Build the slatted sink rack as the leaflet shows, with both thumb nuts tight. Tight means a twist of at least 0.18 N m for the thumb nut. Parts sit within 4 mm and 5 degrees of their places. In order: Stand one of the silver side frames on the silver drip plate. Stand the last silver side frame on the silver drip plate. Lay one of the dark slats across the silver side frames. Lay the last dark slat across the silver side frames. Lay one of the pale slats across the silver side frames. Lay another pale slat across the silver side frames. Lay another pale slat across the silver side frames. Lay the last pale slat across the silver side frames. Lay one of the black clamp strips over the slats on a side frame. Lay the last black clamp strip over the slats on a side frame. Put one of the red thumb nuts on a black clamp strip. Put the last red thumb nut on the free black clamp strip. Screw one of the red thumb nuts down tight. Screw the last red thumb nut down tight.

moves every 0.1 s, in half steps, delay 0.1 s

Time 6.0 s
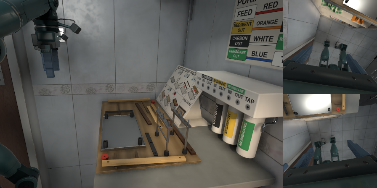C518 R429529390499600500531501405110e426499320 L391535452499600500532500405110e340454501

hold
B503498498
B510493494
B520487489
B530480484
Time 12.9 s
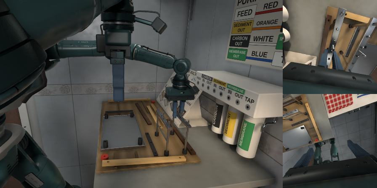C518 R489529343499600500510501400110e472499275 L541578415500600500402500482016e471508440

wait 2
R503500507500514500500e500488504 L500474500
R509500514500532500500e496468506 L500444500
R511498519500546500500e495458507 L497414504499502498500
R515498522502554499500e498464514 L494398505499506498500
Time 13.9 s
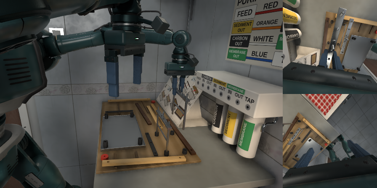C518 R494529350499600501451500413110e473490281 L538548417501600500400501492015e467490448

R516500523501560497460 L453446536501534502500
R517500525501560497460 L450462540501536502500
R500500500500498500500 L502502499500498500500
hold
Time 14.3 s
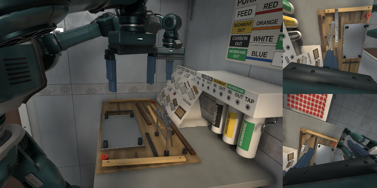C518 R497529355500600501421500439110e474489284 L528537425501600500401501514000e462485457

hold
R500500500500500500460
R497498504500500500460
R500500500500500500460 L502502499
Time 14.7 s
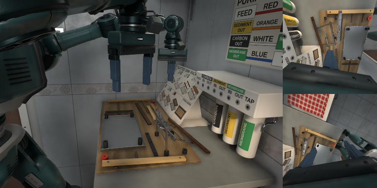C518 R496529353500600501429501430085e474489283 L531540422501600500400501507000e463486455

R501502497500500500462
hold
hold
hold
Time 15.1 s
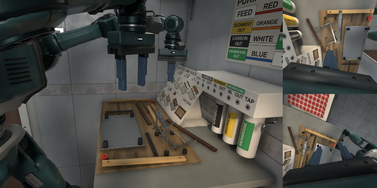C518 R496529353500600501429501430045e474489283 L532540422501600500400501507000e463486455

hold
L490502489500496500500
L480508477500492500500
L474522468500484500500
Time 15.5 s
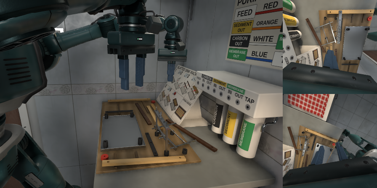C518 R496529353500600501429501430038e474489283 L530540420501600500400501504000e463485455

L472542465500476500538e496498506
L471564467498474501500e503508505
L475574472498478501500e506518504
L483570479498484501500
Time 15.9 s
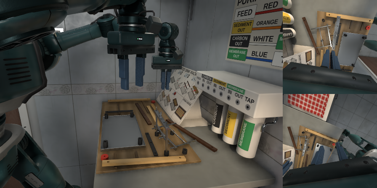C518 R496529353500600501429501430038e474489283 L525549414501600500401501490010e463486456

L492552488500492500500
L496528495
hold
hold
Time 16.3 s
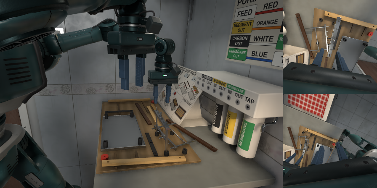C518 R496529353500600501429501430038e474489283 L522561411500600500402500482038e464490457

hold
L498516501
L498534501500498500500
L497546504
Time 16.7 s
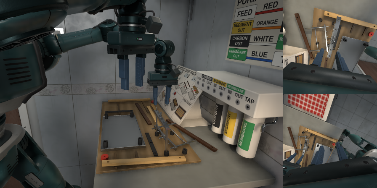C518 R496529353500600501429501430038e474489283 L522564411500600500402500482038e464492457

L497548504
L496546502e505516497
L500540500
L500534500
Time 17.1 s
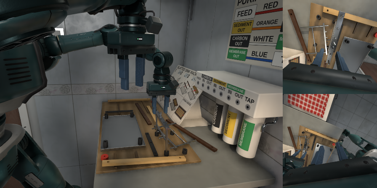C518 R496529353500600501429501430038e474489283 L521574411500600500402500481038e465496457

L500530500
L500518500
hold
hold
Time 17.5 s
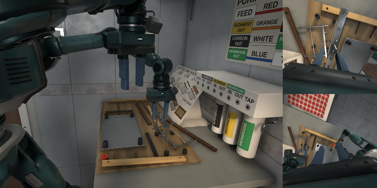C518 R496529353500600501429501430038e474489283 L521578411500600500402500481038e466498457

L500500500500500500462
hold
hold
hold
hold
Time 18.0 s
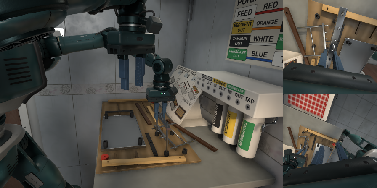C518 R496529353500600501429501430038e474489283 L521578411500600500402500481016e466498457

hold
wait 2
L500474500
L500444500
L497418499500502500500e488456503
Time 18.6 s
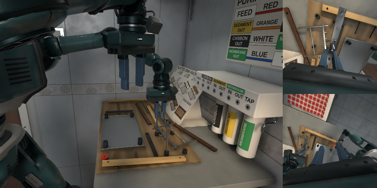C518 R496529353500600501429500430038e474489283 L521576411500600500402500481015e466497457

L494410496500508500500e486452503
L486428494500520500500e487466506
L480456492498532501500e491480509
L478476491498538501500
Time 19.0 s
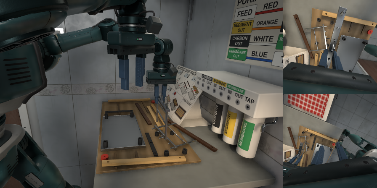C518 R496529353500600501429501430038e473489283 L519558410500600500400500492015e462488459

L477488489500538500500
L475496490500538500500
L475498490500538500500
L475500490500536500500
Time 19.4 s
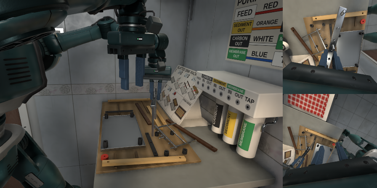C518 R496529353500600501429501430038e474489283 L514556409500600500402500518015e461487461

L477500489500536500500e497496504
L477500489501538502500e496494502
L477500489500538500500
L477502489500538500500
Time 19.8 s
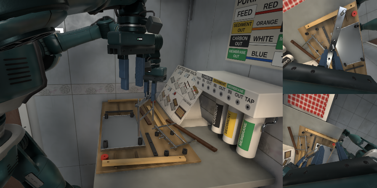C518 R496529353500600501429501430038e473489283 L508556406500600500413499549015e460487462

L475504490500538500500
L475506490500536500500
L477506489498536501500
L477508489498538501500e499500503
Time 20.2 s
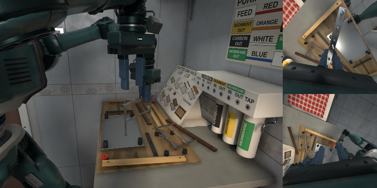C518 R496529353500600501429501430038e473489283 L503557404500600500430500572015e460488464

L477510489500538500500
L476512487500538500500
L475516490501538502500
L475518490500536500500
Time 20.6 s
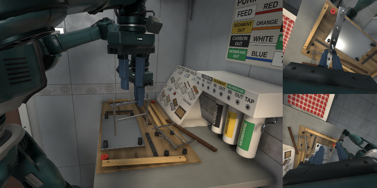C518 R496529353500600501429501430038e474489283 L498560401500600500454500589015e460489464

L477520489500536500500
L480520492500532500500
L486520494500524500500e503504496
L491512495500512500500
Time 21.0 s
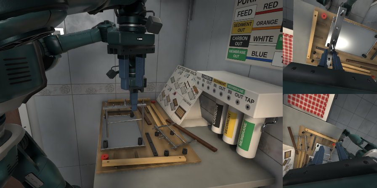C518 R496529353500600501429501430038e474489283 L493565399500600500479500598015e461491465

L496502497
hold
hold
L498500501501500502500
L495500504505500502500
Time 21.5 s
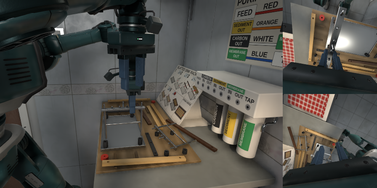C518 R496529353500600501429501430038e473489283 L492566399500600500482500598015e461491464

L495504504506500504500
L498506501
L500510500
L500510500
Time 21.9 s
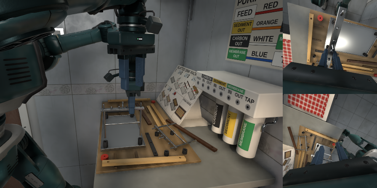C518 R496529353500600501429501430038e474489283 L492567399498600503482496598015e461492463

L500510500
L499510498
L500510500
L500508500
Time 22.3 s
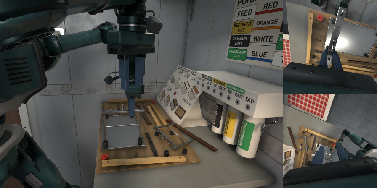C518 R496529353500600501429501430038e474489283 L492569399498600503482497598015e462493463

L500508500
L500510500
L500510500
L500510500
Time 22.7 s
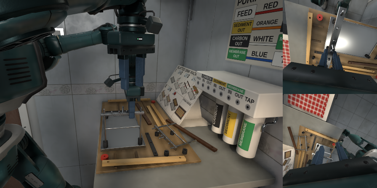C518 R496529353500600501429501430038e474489283 L492572399498600503482497598015e462494463

L500510500
L498510501
L500508500
L500508500
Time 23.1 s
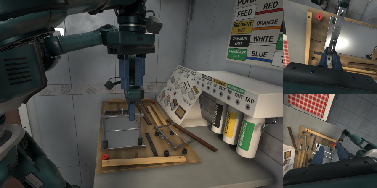C518 R496529353500600501429501430038e474489283 L492574399498600503482497598015e462495463

L500510500
L500510500
L500508500
L500508500
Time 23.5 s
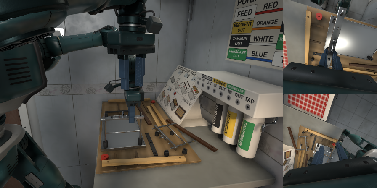C518 R496529353500600501429501430038e474489283 L492576399498600503482497598015e463497463

L500508500
L500500500
hold
hold
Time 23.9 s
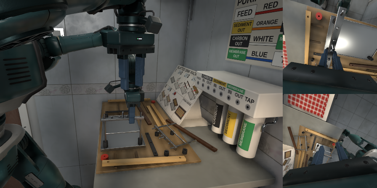C518 R496529353500600501429501430038e474489283 L492576399498600503482497598015e463497462

hold
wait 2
L500500500500500500515
L498500501500500500505
hold
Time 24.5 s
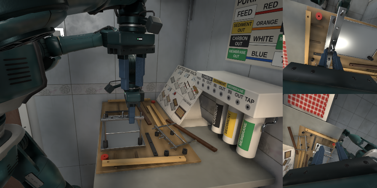C518 R496529353500600501429501430038e474489283 L492576399498600503482497598022e463497463

hold
hold
hold
L500498500
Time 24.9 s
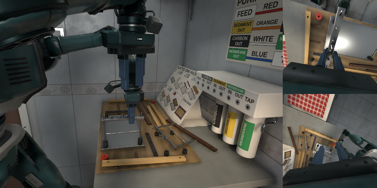C518 R496529353500600501429501430038e474489283 L492576399498600503482497598020e463497463

L500478500
L500456500
L504440503500494500500
L509436505499486498508
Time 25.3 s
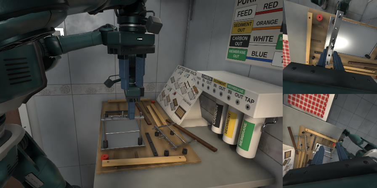C518 R496529353500600501429501430038e474489283 L492570399498600503481497598020e462495463

L515452508501476497500e491472500
L520474510501466497500e496480495
L526490512501462497500e500492496
L526498512501460497500e502496495
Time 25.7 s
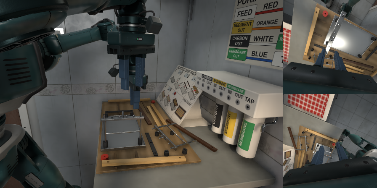C518 R496529353500600501429501430038e473489283 L496561402500600503458497591028e460489464

L524502513501460497500
L524502513501460497500
L527502514504460498500
L527502514504460498500
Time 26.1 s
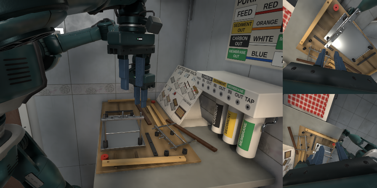C518 R496529354500600501429501430038e474489283 L502561405500600505432496573028e461489463

L524502513503460496500
L524504513503460496500e504496489
L524506513502462499500e505494487
L524506513502462499500
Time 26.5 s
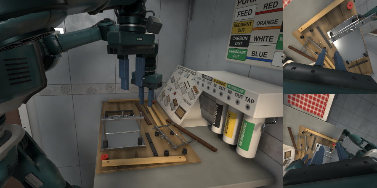C518 R496529353500600501429501430038e474489283 L507562407500600507415496552028e461489461

L524508513504460498500
L524510513504460498500
L524512513504460498500
L524514513502460499500
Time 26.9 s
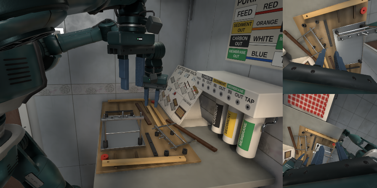C518 R496529353500600501429501430038e474489283 L513564410498600510402496520028e463490458

L524516513502460499500
L524518513504460500500e507508483
L524524513504462500500e510510480
L523530511503462501500
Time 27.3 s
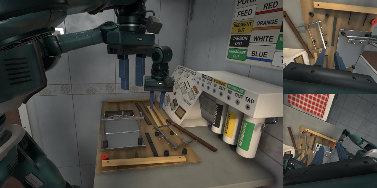C518 R496529353500600501429501430038e474489283 L518568413495599511401496490028e466493454

L522538514503460501500
L524546513504460500500
L521564512504464498500
L518578509502470499500
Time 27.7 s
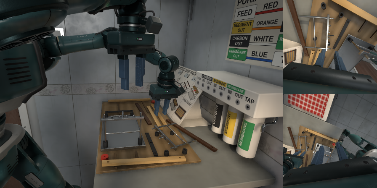C518 R496529353500600501429501430038e474489283 L523579416491599512408497461028e469501450

L512574507500480500500e511542477
L505560502500492500500e506530481
L500534500e504522494
L500512500
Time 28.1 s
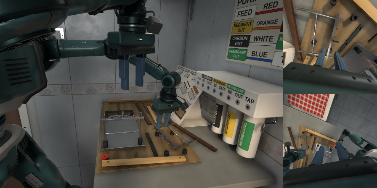C518 R496529353500600501429501430038e473489283 L525592416490599511412496453028e470509446

hold
L500500500500500500500
L500500500
L502512499502498499500
L504526498
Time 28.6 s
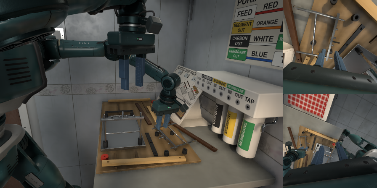C518 R496529353500600501429501430038e474489283 L525592417490599511412497452028e470509446

L502528499
L498524501
L498520501
L499520503
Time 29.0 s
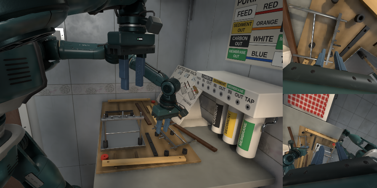C518 R496529353500600501429501430038e474489283 L525598417490599512412497452028e471514445

hold
L500504500
hold
hold
L500500500500500500472
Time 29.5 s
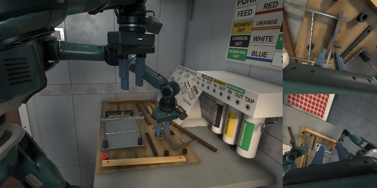C518 R496529353500600501429501430038e473489283 L525600417490599512412497452028e471515444

hold
hold
hold
hold
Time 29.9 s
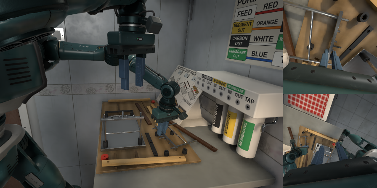C518 R496529353500600501429501430038e474489283 L525600417490599512412497452008e471515444

hold
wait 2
L500480500
L499460498
Re501500502 L500450500494496501500e497466517
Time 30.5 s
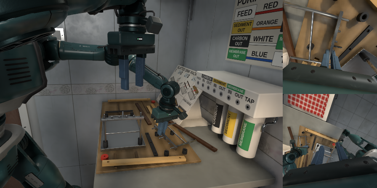C518 R496529353500600501429500430038e474489283 L525598417490599512412497452007e470512446

L495452503487492504500
L492454506479486508500
L490458507474482510500
L486462509472480511500
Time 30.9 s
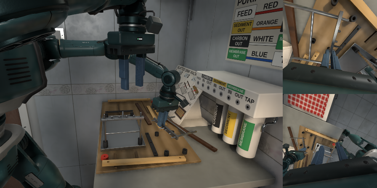C518 R496529353500600501429501430038e474489283 L524589417487599502416490447007e469508451

L484464512472480511500
L482464513469480510500
L481466516469480510500
L480468519470480512500e474500548
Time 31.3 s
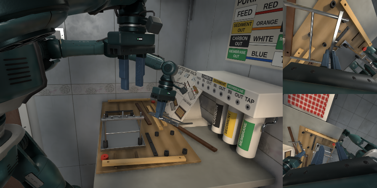C518 R496529353500600501429501430038e474489283 L520579420480595475428468439007e463509465

L478468519470480512500
L477470520472480511500
L476472523472480511500
L475472526470480512500
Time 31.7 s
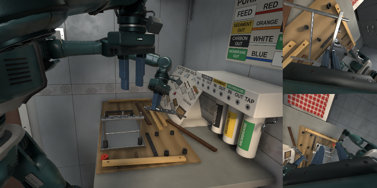C518 R496529353500600501429501430038e474489283 L515573424477584452441448437007e457510475

L473472527470480512500
L473474527470480512500
L474476528470480512500
L471478527470480512500
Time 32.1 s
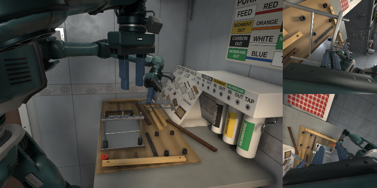C518 R496529353500600501429501430038e474489283 L509567430479569431457430443007e447513486

L469478528471478510500e444532545
L467480529471480510500e438542541
L468482531470480512500e445538533
L468482531470480512500e445536529
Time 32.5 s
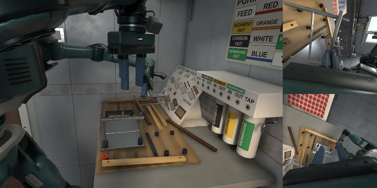C518 R496529353500600501429501430038e474489283 L503563436486553416470417453007e438519493

L468482531472480511500e442536526
L467484529472480511500e438530523
L467486529469480510500e441526520
L467488529469480510500e437522517
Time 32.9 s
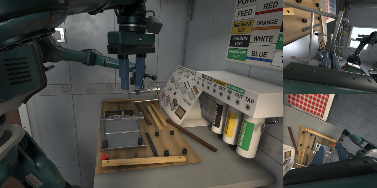C518 R496529354500600501429501430038e474489283 L496559442496532405484406469007e424526499

L467488527472480511500e438520515
L471490523474482510500e444524509
L475492521476484510500e450534502
L469496524479488508500e448536499
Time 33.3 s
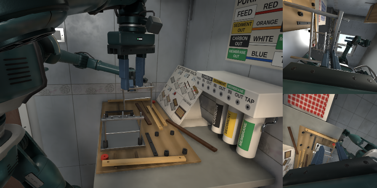C518 R496529353500600501429501430038e474489283 L489556449511509401497400491007e408533502

L455500531487492504500e440524500
L441506535492496502500e436512502
L428514535e435500503
L425522530e438496501
